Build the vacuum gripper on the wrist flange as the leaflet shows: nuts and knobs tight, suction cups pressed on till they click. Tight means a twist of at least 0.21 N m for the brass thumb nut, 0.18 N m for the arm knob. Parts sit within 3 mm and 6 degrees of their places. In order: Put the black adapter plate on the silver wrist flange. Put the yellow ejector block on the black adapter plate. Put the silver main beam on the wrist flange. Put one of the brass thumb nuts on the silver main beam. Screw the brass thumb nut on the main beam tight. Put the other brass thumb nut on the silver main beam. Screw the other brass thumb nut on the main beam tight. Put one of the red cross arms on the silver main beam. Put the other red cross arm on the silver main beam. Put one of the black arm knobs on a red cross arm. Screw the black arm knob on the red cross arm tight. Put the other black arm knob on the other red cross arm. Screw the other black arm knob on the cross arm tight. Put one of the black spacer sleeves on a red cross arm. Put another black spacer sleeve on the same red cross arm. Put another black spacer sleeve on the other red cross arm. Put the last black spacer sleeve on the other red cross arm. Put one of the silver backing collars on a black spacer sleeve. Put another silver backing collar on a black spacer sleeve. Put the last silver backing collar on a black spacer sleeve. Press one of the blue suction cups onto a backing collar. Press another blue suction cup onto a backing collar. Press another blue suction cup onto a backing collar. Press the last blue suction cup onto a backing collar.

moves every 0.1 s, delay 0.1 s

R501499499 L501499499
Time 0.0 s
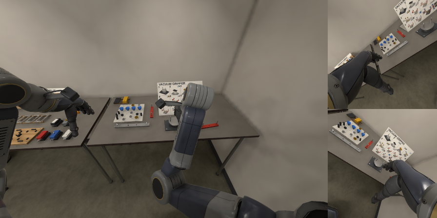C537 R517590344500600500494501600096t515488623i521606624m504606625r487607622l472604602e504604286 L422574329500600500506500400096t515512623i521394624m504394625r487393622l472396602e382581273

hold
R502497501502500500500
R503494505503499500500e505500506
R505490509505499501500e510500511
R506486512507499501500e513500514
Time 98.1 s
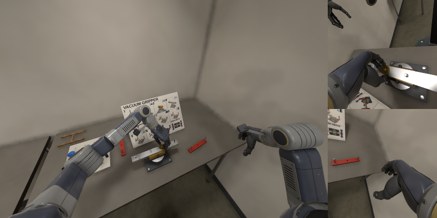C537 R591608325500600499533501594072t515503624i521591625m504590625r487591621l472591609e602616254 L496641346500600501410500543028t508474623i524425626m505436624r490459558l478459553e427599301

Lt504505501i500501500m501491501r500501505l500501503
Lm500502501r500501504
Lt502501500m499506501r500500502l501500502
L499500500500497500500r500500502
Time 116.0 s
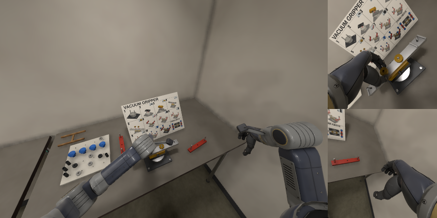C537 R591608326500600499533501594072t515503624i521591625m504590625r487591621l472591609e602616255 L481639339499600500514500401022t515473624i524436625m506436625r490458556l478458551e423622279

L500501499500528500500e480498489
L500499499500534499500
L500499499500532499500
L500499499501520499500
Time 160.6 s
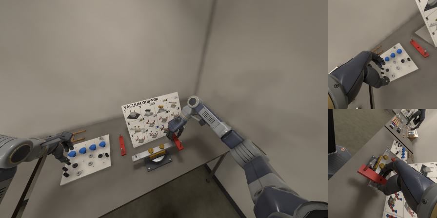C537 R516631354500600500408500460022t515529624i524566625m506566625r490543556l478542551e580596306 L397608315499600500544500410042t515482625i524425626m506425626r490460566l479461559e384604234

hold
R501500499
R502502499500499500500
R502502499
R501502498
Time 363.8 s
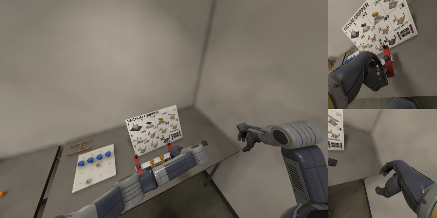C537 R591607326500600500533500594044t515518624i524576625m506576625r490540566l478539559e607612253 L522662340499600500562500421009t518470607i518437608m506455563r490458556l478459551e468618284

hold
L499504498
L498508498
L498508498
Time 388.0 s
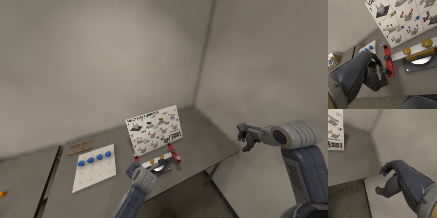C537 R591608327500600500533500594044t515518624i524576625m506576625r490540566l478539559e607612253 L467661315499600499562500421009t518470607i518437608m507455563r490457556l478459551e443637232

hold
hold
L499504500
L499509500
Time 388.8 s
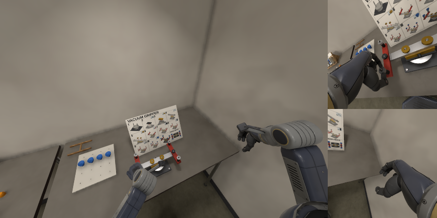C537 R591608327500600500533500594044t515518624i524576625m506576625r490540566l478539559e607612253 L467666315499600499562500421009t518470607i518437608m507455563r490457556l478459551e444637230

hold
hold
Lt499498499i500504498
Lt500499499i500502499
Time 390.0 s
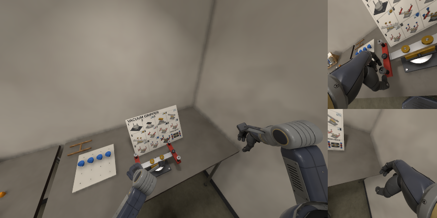C537 R591608327500600500533500594044t515518624i524576625m506576625r490540566l478539559e607612253 L467666315499600499562500421021t517478607i517428608m507456567r490459559l478460554e444637229

L499499499m500500505r500499503l500500502
L499492500r500500502
L499482500m500500502r500500502
L494472503500503500500l501500502
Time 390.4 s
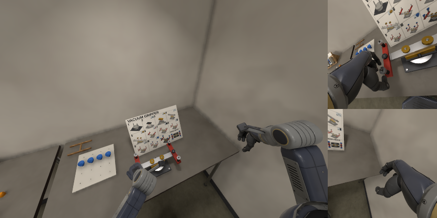C537 R591608327500600500533500594044t515518624i524576625m506576625r490540566l478539559e607612253 L467665316499600499562500422022t517479607i517427607m507456573r490459564l478460557e444637230

L486468507500506500500r500500501
L472477516500507500500
L460491524500507500500l500500501
L455504527500508500500
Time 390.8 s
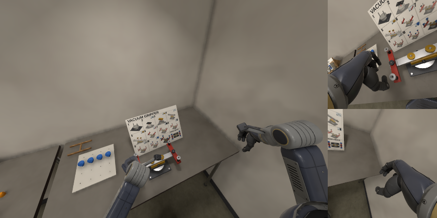C537 R591608327500600500533500594044t515518624i524576625m506576625r490540566l478539559e607612253 L461653320499600500556500417022t517479607i517427607m507456574r490459566l479460558e443637235

L455512527501508500500l500501501
L455515526501508500500
L455516525501508500500
L456516526501508500500
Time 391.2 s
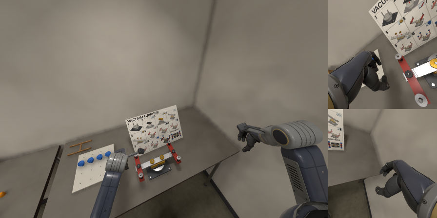C537 R591608327500600500533500594044t515518624i524576625m506576625r490540566l478539559e607612253 L442657332499600499546500411022t517479607i517427607m507456574r490459566l478461560e444637237

L457515528501508500500
L457515527501508500500e482498522
L457516526501508500500
L456517526500508500500
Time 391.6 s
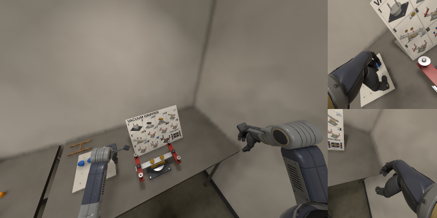C537 R591608327500600500533500594044t515518624i524576625m506576625r490540566l478539559e607612253 L423664344499600500534500406022t517479607i517427607m507456574r490459566l478461560e439637246

L457517526500508500500
L459518525501507500500
L464519524501507500500
L472521518501506500500
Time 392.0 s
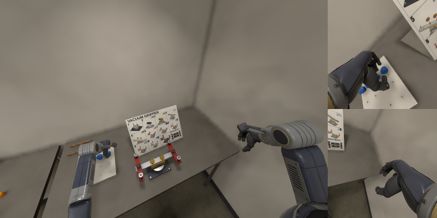C537 R591607326500600500533500594044t515518624i524576625m506576625r490540566l478539559e607612252 L405671356499600500523500403022t517479607i517427607m507456574r490459566l478461560e429633257

L480523512501505500500
L490521506500503500500
L497516501500502500500
L501509499
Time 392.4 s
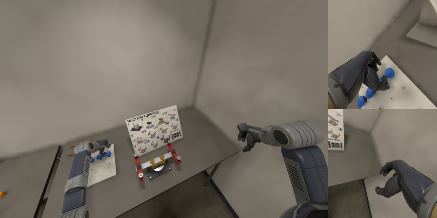C537 R591607326500600500533500594044t515518624i524576625m506576625r490540566l478539559e607612252 L395680362500600500515500401022t517479607i517427607m507456574r490459566l478461560e423630263

L501503499
hold
hold
hold
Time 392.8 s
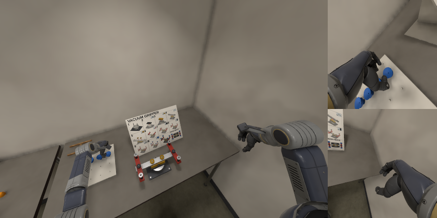C537 R591607326500600500533500594044t515518624i524576625m506576625r490540566l478539559e607612252 L395683362500600500514500401022t517479607i517427607m507456574r490459566l478461560e423630263

Lt500502504i500497506m499500504
Lt501510513i501487515m499495523
Lt500522516i503476516m498472543
Lt499528511i504477509m497449542
Lt500521503i506484501m499449524
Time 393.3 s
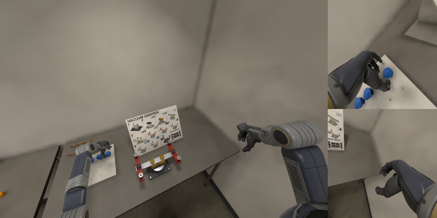C537 R591607326500600500533500594044t515518624i524576625m506576625r490540566l478539559e607612252 L395683362500600500514500401058t517496623i518405625m503441612r490459566l478461560e423630263

Lt498510499i505493499m503466506
Lt498504499m503484500
hold
Li500499500
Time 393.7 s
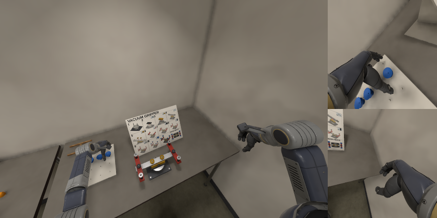C537 R591607326500600500533500594044t515518624i524576625m506576625r490540566l478539559e607612252 L395683362500600500514500401096t515512623i524395624m506395625r490459566l478461560e423630263

Lt500490501i500510501m500506500
Lt500488501i500516501m500512500
Lt500487501i500513500m500512500
Lt500488500i500511500m500512500
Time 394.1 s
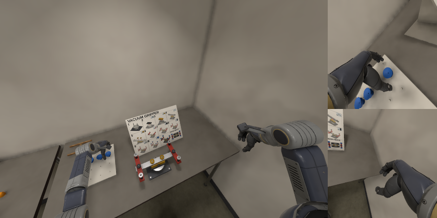C537 R591607326500600500533500594044t515518624i524576625m506576625r490540566l478539559e607612252 L395683362500600500514500401081t515502624i524408625m506403625r490459566l478461560e423630263

Lt500489500i500505500m500512500
Lt500495500i500505500m500505500
Lt500496500i500503500m500505500
Lt500494500i500504500
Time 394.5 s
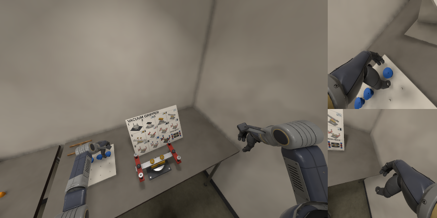C537 R591607326500600500533500594044t515518624i524576625m506576625r490540566l478539559e607612252 L395683362500600500514500401061t515491624i524416625m506414625r490459566l478461560e423630263

Lt500501500i500501500m500501500
Lt500501500m500501500
L500501499t500501500
L500506499
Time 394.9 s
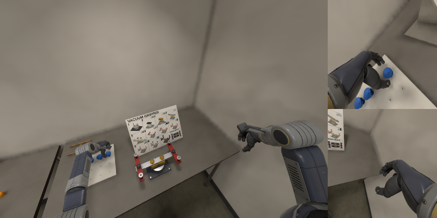C537 R591607326500600500533500594044t515518624i524576625m506576625r490540566l478539559e607612252 L395683362500600500514500401057t515490624i524418625m506417625r490459566l478461560e423630263

L501510499
L501512499
L501511499
L500508499
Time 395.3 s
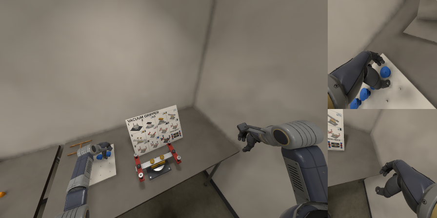C537 R591607326500600500533500594044t515518624i524576625m506576625r490540566l478539559e607612252 L396688362500600500514500401056t515489624i524418625m506417625r490459566l478461560e423630264

L499506498
hold
hold
L500499499
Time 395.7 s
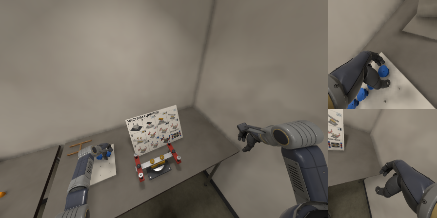C537 R591607326500600500533500594044t515518624i524576625m506576625r490540566l478539559e607612252 L396690362500600500514500401056t515489624i524418625m506417625r490459566l478461560e423630264

hold
Lt500494500i500506500m500506500
Lt500488500i500512500m500512500
Lt500488500i500512500m500512500
Lt500489500i500512500m500512500
Lt500491500i500505500m500505500
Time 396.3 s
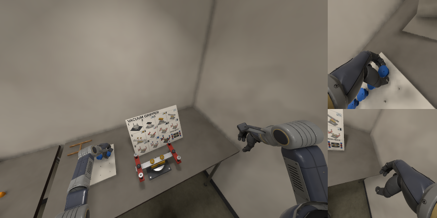C537 R591607326500600500533500594044t515518624i524576625m506576625r490540566l478539559e607612252 L396690362500600500514500401033t515478625i524430625m506430626r490459566l478461560e424630264

Lt500500499i500501499m500501499
Lt501492498i499503499m500504498r500500499l501500499
Lt502484495i499508498m500508497r500500497l501500497
Lt502480495i499509498m500509497
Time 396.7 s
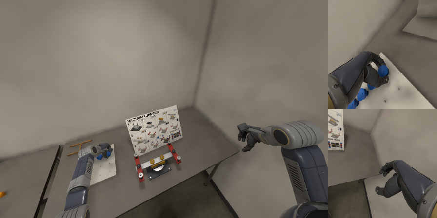C537 R591607326500600500533500594044t515518624i524576625m506576625r490540566l478539559e607612252 L396690362500600500514500401030t515477624i524432625m506432625r490459565l479461559e424630264

Li499509498r500500497l501499497
Lt501481495i498511498m500510497r500500497
Ll501499498
Lr500500497l500500498
L500497499
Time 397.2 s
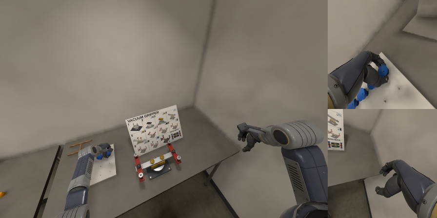C537 R591607326500600500533500594044t515518624i524576625m506576625r490540566l478539559e607612252 L396690362500600500514500401028t515475624i524432626m506432625r490459561l479460555e424630264

L500489499t502481495i499510497r500499497l500500498
L500480499
L502468499
L508460500r500499498l500499499
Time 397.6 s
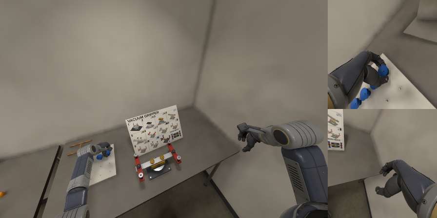C537 R591607326500600500533500594044t515518624i524576625m506576625r490540566l478539559e607612252 L396685362500600500514500401028t515475624i524433625m506432625r490459558l479460553e424630263

L518457500
L529460500
L539467501
L546475503
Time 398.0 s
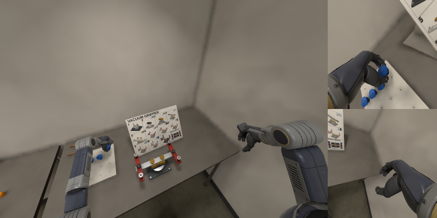C537 R591607326500600500533500594044t515518624i524576625m506576625r490540566l478539559e607612252 L403668363500600500514500401028t515475624i524433625m506432625r490458556l478459552e425630263

L549483503
L550488503500500500500r499499499l500499499e507500504
L550488502e506499505
L550487502
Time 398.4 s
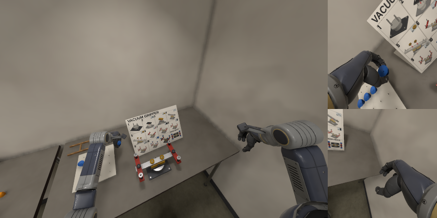C537 R591607326500600500533500594044t515518624i524576625m506576625r490540566l478539559e607612252 L424660364499600500514500401028t515475624i524433625m506432625r490458556l478459551e429631263

L550489502
L550490503
L550491503
L550491502
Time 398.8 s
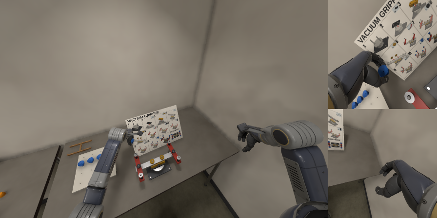C537 R591608326500600500533500594044t515518624i524576625m506576625r490540566l478539559e607612252 L447655365499600500514500401028t515475624i524433625m506432625r489457555l478458551e433631268

L550491502
L550489502
L551488502
L550488503
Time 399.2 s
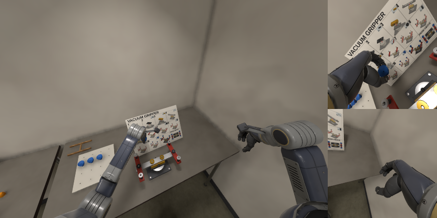C537 R591608326500600500533500594044t515518624i524576625m506576625r490540566l478539559e607612252 L469651367499600500514500401028t515475624i524433625m506432625r489457555l478458551e439628275

L550488503e518485525
L549490502e520483523
L547493502e523483520
L543498502
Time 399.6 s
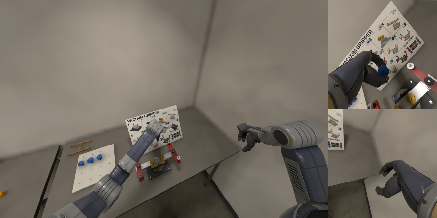C537 R591608326500600500533500594044t515518624i524576625m506576625r490540566l478539559e607612252 L492646368499600500514500401028t515475624i524433625m506432625r489457555l478458551e447621285

L535506500
L525511500
L513513500t503481495
L504512500
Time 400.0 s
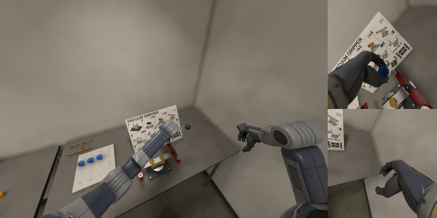C537 R591608326500600500533500594044t515518624i524576625m506576625r490540566l478539559e606612252 L508648369499600500514500401028t515475624i524433625m506432625r489457555l478458551e455617290

L499507499
hold
hold
hold
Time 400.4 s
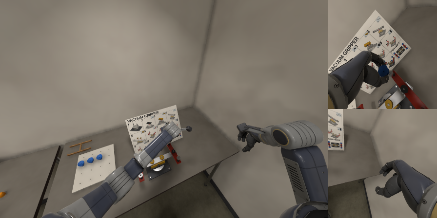C537 R591608326500600500533500594044t515518624i524576625m506576625r490540566l478539559e607612252 L509652369499600500514500401028t516476624i524433625m506433625r489457555l478458551e456617289

hold
hold
hold
L498499498
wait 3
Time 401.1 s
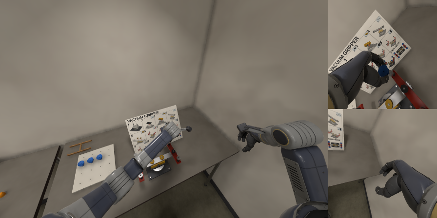C537 R591608326500600500533500594044t515518624i524576625m506576625r490540566l478539559e607612252 L509652369499600500514500401028t516476624i524433625m506433625r489457555l478458551e456617289

L500500499
L501501499
L500502499
L499502499
hold
